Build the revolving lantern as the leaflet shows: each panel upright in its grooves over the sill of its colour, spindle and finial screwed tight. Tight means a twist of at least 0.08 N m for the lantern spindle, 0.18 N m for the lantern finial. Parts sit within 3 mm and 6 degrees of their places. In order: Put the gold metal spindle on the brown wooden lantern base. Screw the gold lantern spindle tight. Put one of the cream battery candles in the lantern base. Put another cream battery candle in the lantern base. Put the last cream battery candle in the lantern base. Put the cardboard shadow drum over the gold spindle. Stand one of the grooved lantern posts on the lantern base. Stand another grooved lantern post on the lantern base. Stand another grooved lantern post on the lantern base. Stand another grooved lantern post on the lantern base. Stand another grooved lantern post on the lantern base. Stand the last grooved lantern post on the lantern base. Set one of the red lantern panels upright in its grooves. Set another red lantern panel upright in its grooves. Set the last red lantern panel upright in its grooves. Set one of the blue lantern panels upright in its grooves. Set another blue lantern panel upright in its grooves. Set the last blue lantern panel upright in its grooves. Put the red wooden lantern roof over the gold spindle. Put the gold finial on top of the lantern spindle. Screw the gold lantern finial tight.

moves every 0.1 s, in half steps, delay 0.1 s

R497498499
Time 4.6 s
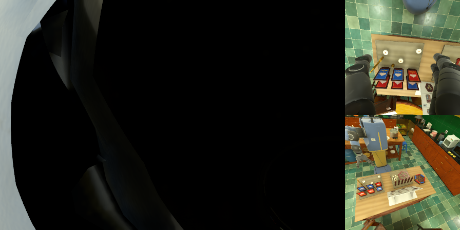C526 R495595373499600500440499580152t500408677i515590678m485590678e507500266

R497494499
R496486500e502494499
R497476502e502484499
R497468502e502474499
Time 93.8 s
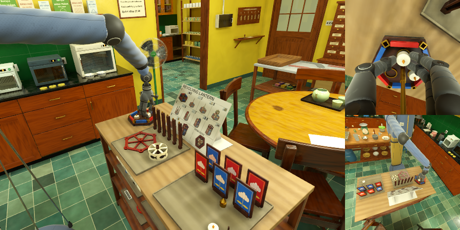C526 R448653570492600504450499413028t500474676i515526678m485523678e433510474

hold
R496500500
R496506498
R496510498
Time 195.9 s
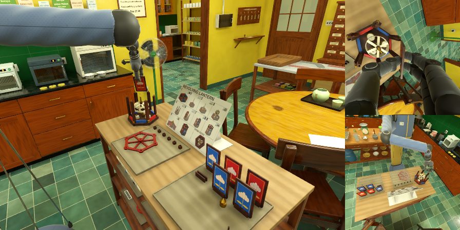C526 R438593584497588547500453588000t500488675i515510677m485509678e455507436

hold
hold
hold
R499498498
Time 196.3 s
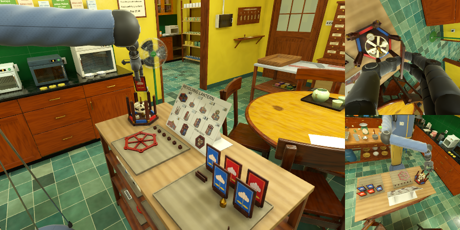C526 R438593584497588548500452588000t500488675i515510677m485509678e455507436

hold
hold
R496498500
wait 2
R494498499501500497500
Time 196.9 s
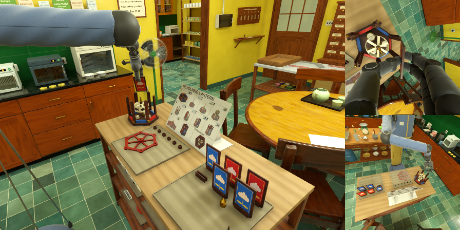C526 R438593584497588548500452588000t500488675i515510677m485509678e455507436

R493500497502500496500
R493502497
R496502498
R497502499
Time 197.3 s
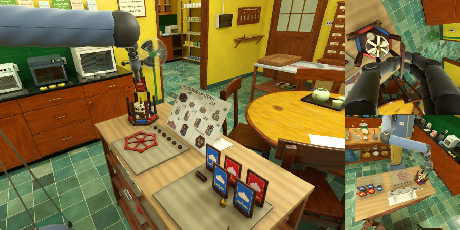C526 R437594583498587548499452587000t500488675i515510677m485509678e455508435

R497504499
hold
R497498502496500500500
R498494508488500500500
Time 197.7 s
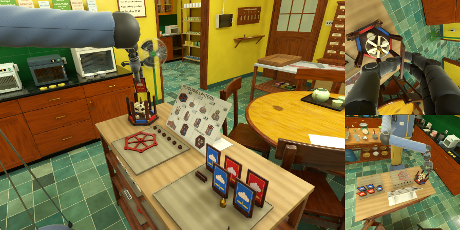C526 R437595583498588548499452588000t500488675i515510677m485509678e455509434

R496490517480500498500
R494488528473500498500
R494488535467500500500
R495492537464500499500
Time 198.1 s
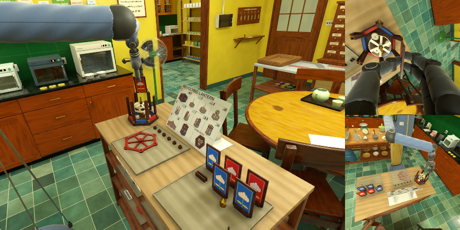C526 R438594587498594534499466594000t500488675i515510677m485509678e450503447

R495492537466500498500
R495496534470500498500
R498496530475500497500e402430622
R497498518483500499500e426438585
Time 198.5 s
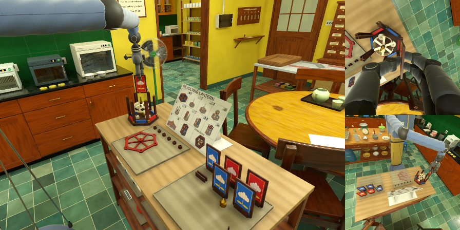C526 R437594594497599512498488599000t500488675i515510677m485509678e435495473

hold
hold
Rt500518492m500484492
R498500497499500498500
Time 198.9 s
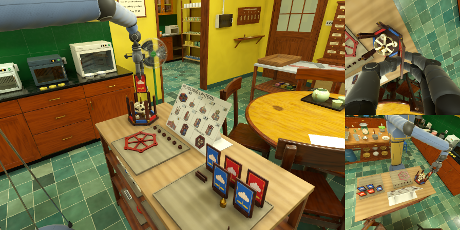C526 R437594595498600507498493600000t500488675i515510677m485509678e426487482

hold
R494504502t500514494i500489495m500487494
R496522500t500509497i500492497m500491496e489508512
R497544499t500506498i500494498m500493497e486516516
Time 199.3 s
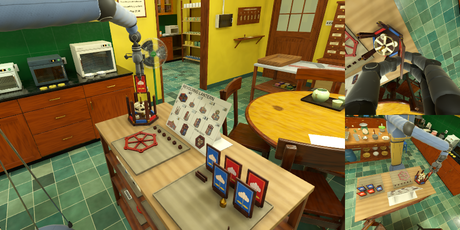C526 R437594595498600507498493600000t500488676i515510677m485509678e426487483

R498562501t500505498i500496498m500494497e486536519
R497572502t500504499i500497499m500496498e484546520
R496582500t500503499m500496498e483562518
R497574502t500502499i500498499m500497498e483558518
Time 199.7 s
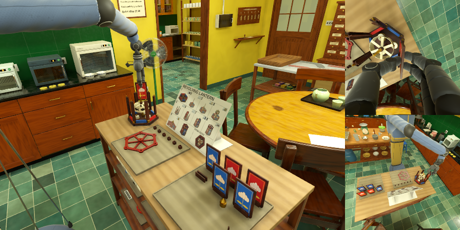C526 R437607595498600506498494600001t500487676i515511678m485510678e424492485

R496576500501502497500m500497499
R496566500t500502499m500498499
R496550500i500498499
R497530499500500500500
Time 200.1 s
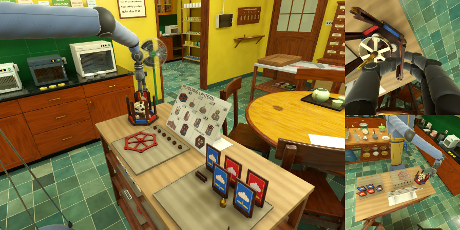C526 R437624596499600506499494600002t500486676i515511678m485510678e421503487

R497512499i500499500
R497500499t500502500m500499500
hold
hold
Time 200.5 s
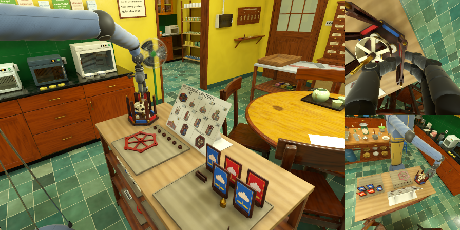C526 R437628596498600506499494600002t500486677i515511678m485510678e420506488

Rt500501500
Rt500500499i500499500m500499500
Rt500498500i500501500m500501500
Rt500497500i500503500m500503500
Rt500496500i500505500m500504500
Rt500493500i500508500m500508500
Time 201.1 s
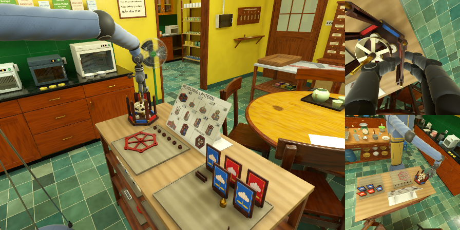C526 R437628596498600506499494600005t500484677i515512678m485511678e420506488

Rt500495500i500507500m500507500
Rm500506500
hold
hold
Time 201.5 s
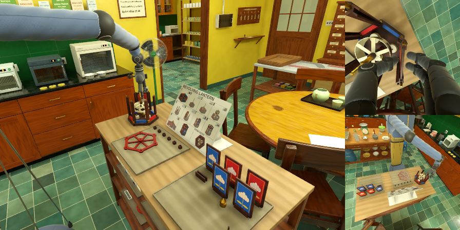C526 R437628596498600506499494600019t500478677i515520678m485520678e420506488

R497488499
R497466499
R496442498
R498424497
R505424485500494500500e514450491
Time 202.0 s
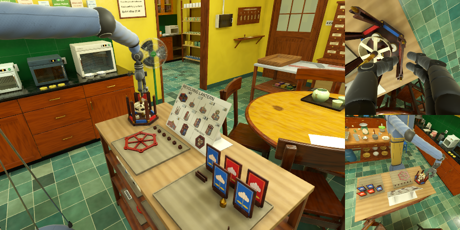C526 R437622596499600507499493600020t500478677i515520678m485520678e422502487

R521436463500486500500
R538456436499478498500
R554476409497472499500
R564490395497466499500
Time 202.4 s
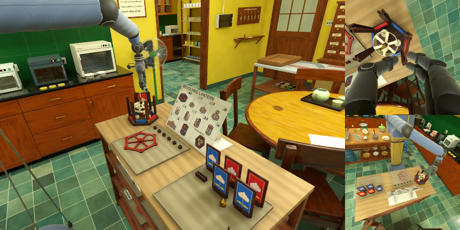C526 R442609589499600507490493599020t500478677i515520678m485520678e430491478

R568500391497462499500e560478415
R565506390497462499500t500499500i500501500m500501500e552476417
R565506390497464499500
R565506393499464498500
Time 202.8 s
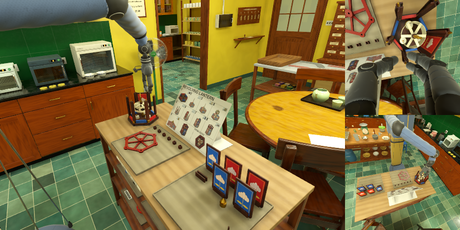C526 R456608566499600506464494593020t500478677i515521678m485521678e444484459

R566504392499462498500e538482419
R566504392497462499500i500501500m500501500
R565506390497464499500
R565506390497464499500e526486425
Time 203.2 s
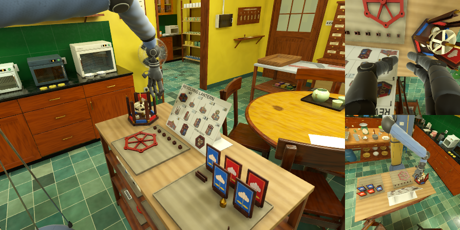C526 R471610543499600505439495579022t500477677i515521678m485521678e453479439

R564506391499464498500e522484429
R565504393498462497500t500499500e523504424
R566504392498462497500e522516420
R564506391497464499500e518516424
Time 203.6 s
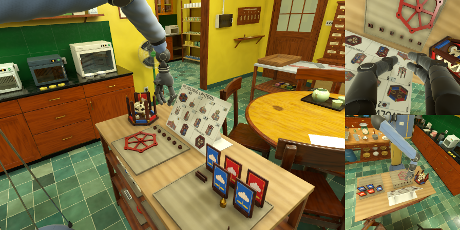C526 R486612519499600504420497560022t500477677i515522678m485522678e459476421

R564504391497464499500e517522418
R565504393497464499500t500499500i500501500m500501500
R564506391497464499500e511524427
R565504393499462498500e508524431
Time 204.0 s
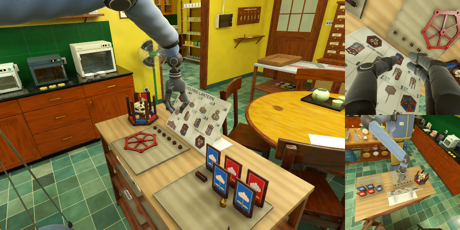C526 R500614496499600503407498536023t500476677i515522678m485522678e462479402

R565506390499462498500e506524435
R565506390499464498500e504524438
R564506391497464499500e501520442
R565504393496462498500e500526448
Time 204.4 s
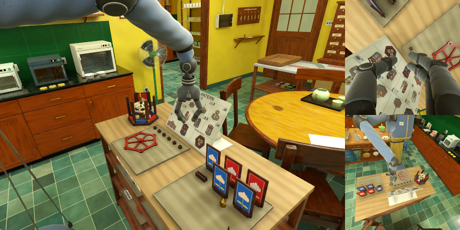C526 R515616472499600503400499509025t500476677i515523678m485523678e464482385

R565504393498462497500e499522453
R564504391499464498500t500499500i500501500m500501500e498526456
R565502390499464498500e497526462
R564506391497462499500e499522472
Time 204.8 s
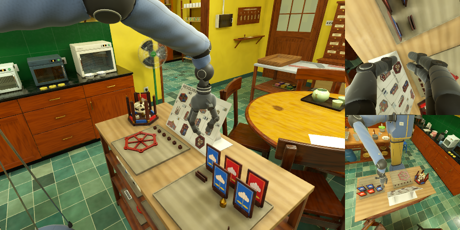C526 R530617449499600502402500481025t500475677i515523678m485523678e463486373

R565504393497462499500e500528481
R565500397499464498500i500501500m500501500e500524486
R554510399497468499500e501532494
R547502418499472498500e502530499
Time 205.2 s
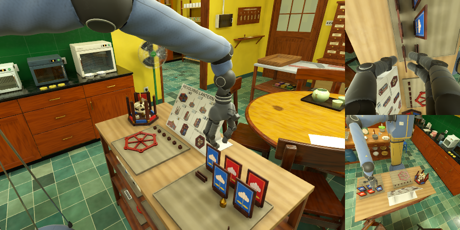C526 R545619426499600501411500455027t500475677i515524678m485524678e462489365

R534500441499480498500e502530506
R518498465499488498500
R504496488
hold
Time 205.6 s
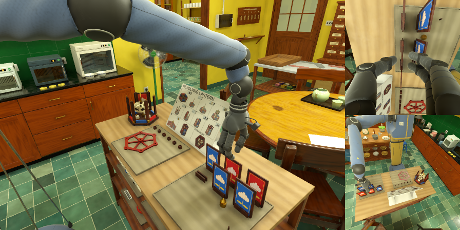C526 R553620412499600501419500442027t500475677i515525678m485525678e462493363

R496496500499500498500
hold
R497504499
R497518502498498501500
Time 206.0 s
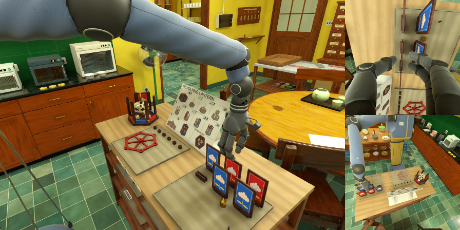C526 R554620412500600500419500441027t500475677i515525678m485525678e462493363

R497532502t500503499i500498499m500498499
R497544502t500506498i500496499m500496499
R497546499499500498500t500501500i500499500m500499500
R496538500t500504499i500496499m500497499
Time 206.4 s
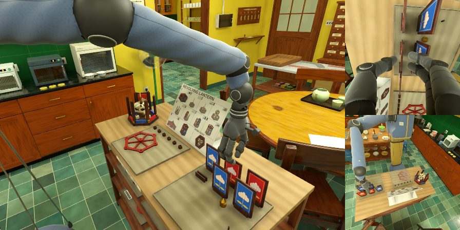C526 R554627412499600499420499440023t500477676i515523678m485523678e463497367

R496522500t500501500i500498500m500499500
R496508500t500504500i500495500m500496500
R497500499t500503501m500497501
Rt500503501i500496501m500496501
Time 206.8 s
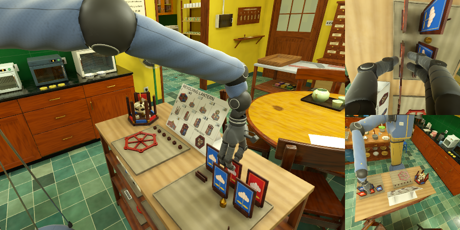C526 R554634412500600499420499440018t500480676i515520678m485521677e463501368

Rt500504500i500496500m500496500
R496496500t500505500i500495500m500495500
Rt500505500i500494500m500494500
Rt500505500i500495500m500495500
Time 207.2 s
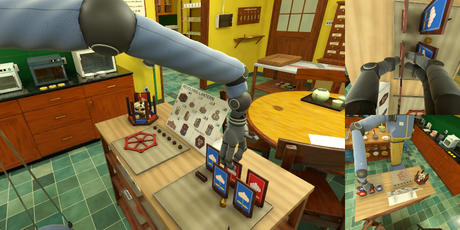C526 R554634412500600499420499440010t500484677i515516678m485517678e463501368

R496488500t500505500i500495500m500495500
R496474500t500500499i500500499m500494500
R496462500t500507496i500494497m500494497
R496458500t500515492i500488494m500489494
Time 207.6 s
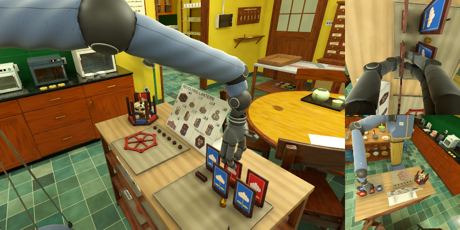C526 R554632412500600499420500440002t500487677i515512679m485512679e463500367

R496466500t500522489i500483493m500486492
R496480500
hold
hold
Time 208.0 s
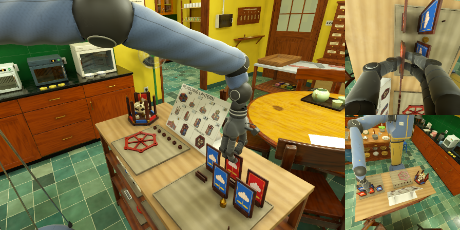C526 R554626412500600499420500440000t500489676i515511678m485511677e463496366

R496474500
R496446500
R496412500
R496392500
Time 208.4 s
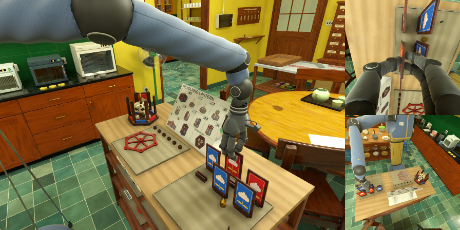C526 R554621413500600499420500440000t500489676i515511678m485511677e462493364

R493384507500498500500
R486388516498494501500e497450507
R469402541497486499500e496448509
R453418568495476496500e497452514
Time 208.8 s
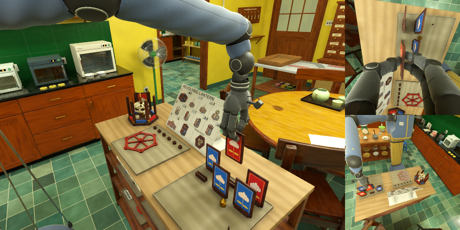C526 R553599414501600500421501439000t500489676i515511678m485511677e461482359

R437440587494468494500e498462520
R428454600494466494500e501468532
R424470605492464495500
R424480608492462495500
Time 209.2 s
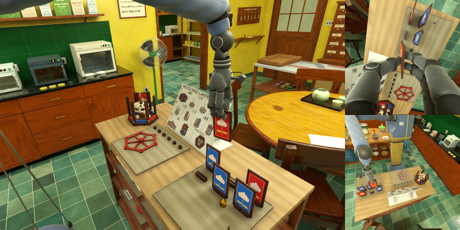C526 R541586431506600497436501424000t500489676i515511678m485511677e460471360

R422488609492460495500
R422490609492462495500
R422490609492462495500e505482575
R420490610492462495500e503480583
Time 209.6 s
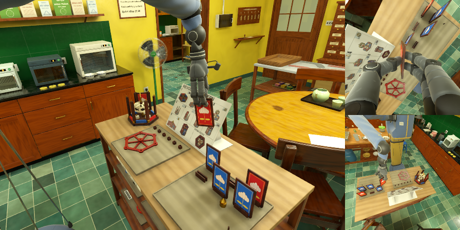C526 R527583451511599493457499410000t500489676i515511678m485511677e460467370

R422490609490462495500e500482585
R424490608490462495500e498488591
R423490610489462498500e494486603
R422492609489462498500e489484606
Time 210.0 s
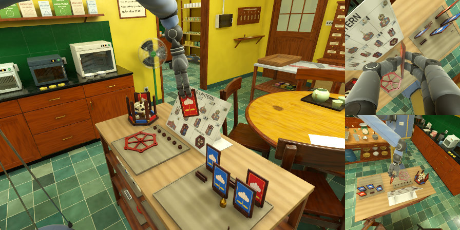C526 R511582474518598490483493402000t500489676i515511678m485511677e460461388

R422492609489464498500
R422492609488464496500
R422492609486462497500
R421492607486462497500
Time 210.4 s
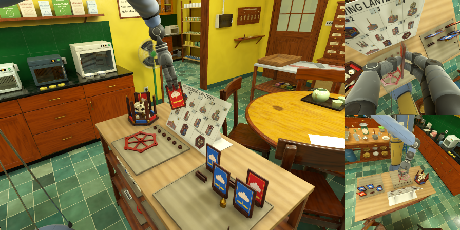C526 R495581497523597488511485402000t500489676i515511678m485511677e457457411

R421490607486464497500
R422490609485464498500e453492627
R422492609483464496500e444496632
R422492609483464496500e438500630
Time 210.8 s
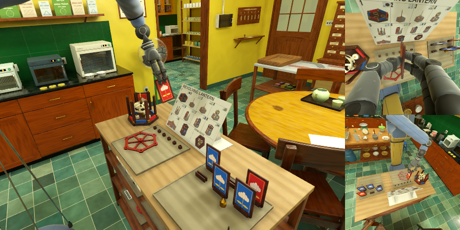C526 R479580520529594485536474410000t500489676i515511678m485511677e448455437

R421492607485464498500e433504626
R422490609483464499500
R423492606482464497500
R423498606482466497500
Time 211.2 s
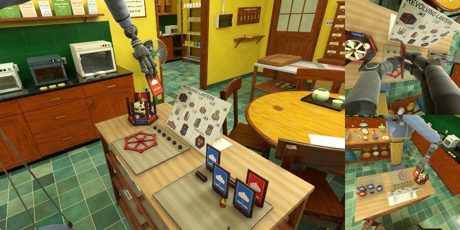C526 R462578546536591481560462430000t500489676i515511678m485511677e434454464

R427510601483468499500
R435524588485472498500
R455544559489480498500e422532583
R473554532494490499500e444528557
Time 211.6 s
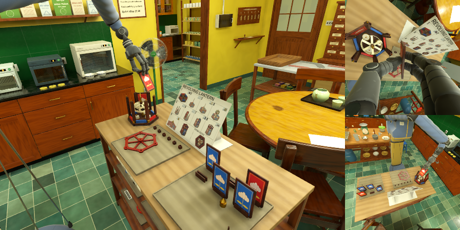C526 R447581567541589478574454451000t500489676i515511678m485511677e416459487

R488552510
R496544500502498499500
R501526497
hold
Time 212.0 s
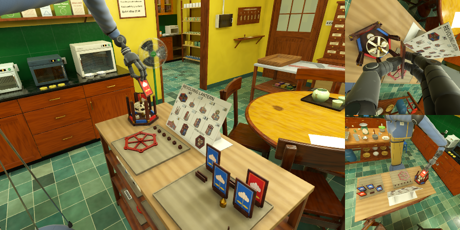C526 R443592571543588478576452456000t500489676i515511678m485511677e408465495

hold
hold
hold
hold
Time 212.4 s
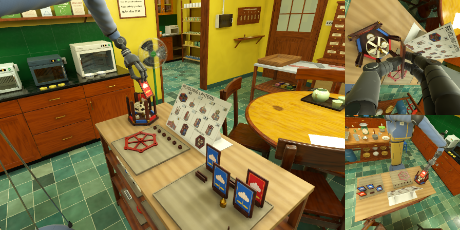C526 R444593571543588478576452456000t500489676i515511678m485511677e409465494

R498502497501502502500
R498504494
R500504496
R496504498
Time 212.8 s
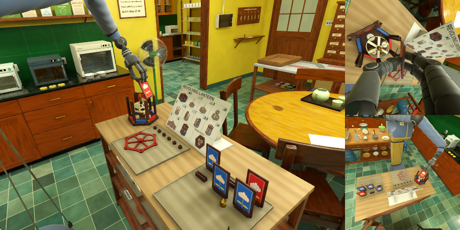C526 R444594570542588478576453456000t500489676i515511678m485511677e410465494

R496504500
R496504500t500519491i500483492m500485493
R496502500501500502500
R497500499502500503500
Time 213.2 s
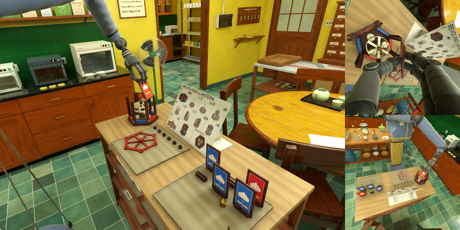C526 R444596570542588478576453456000t500489676i515511678m485511677e410466494

R504494495506500510500
R512492490511500517500
R524490482515502524500
R529492479515502528500
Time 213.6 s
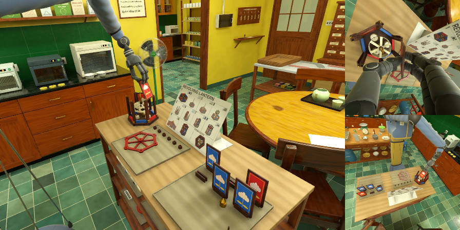C526 R445595570536592482579460454000t500489676i515510678m485511677e415465489

R531492478518500531500
R529496479518500529500
R529500482516500525500
R524504485512500523500
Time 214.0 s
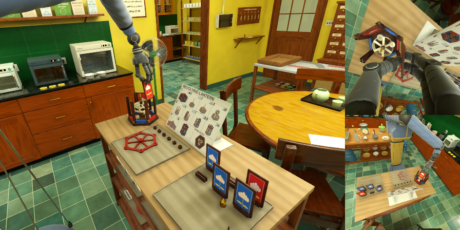C526 R452594566515599495585485450000t500489676i515510678m485511677e431464472

R511502491507500515500
hold
hold
R497496499
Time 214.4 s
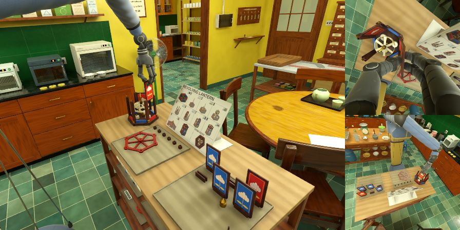C526 R454595564506600499586494449000t500489676i515510678m485511677e437467464

R499496498
hold
hold
hold
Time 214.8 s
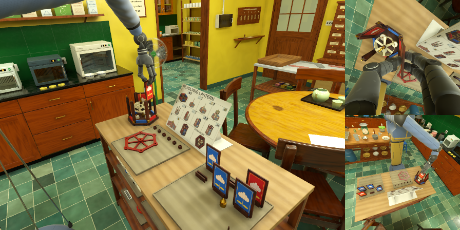C526 R454595564506600499586494449000t500489676i515510678m485511677e438466464

hold
R497514499t500517492i500485493m500487494
R497534499t500512495i500489495m500491496
R497554499t500509497i500492497m500493498
R498566501501500502500t500506498i500493497m500495498
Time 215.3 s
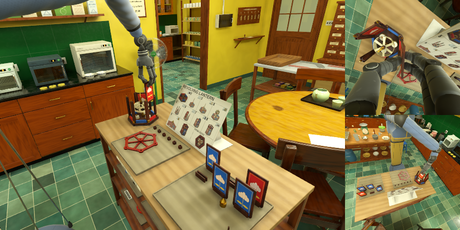C526 R455597564506600499586494449000t500489676i515510678m485511677e438469464

R497574499t500505498i500495498m500496498
R497576499t500504498i500496498m500496498
R496574500502498499500t500503499m500497499
R494568499i500496499
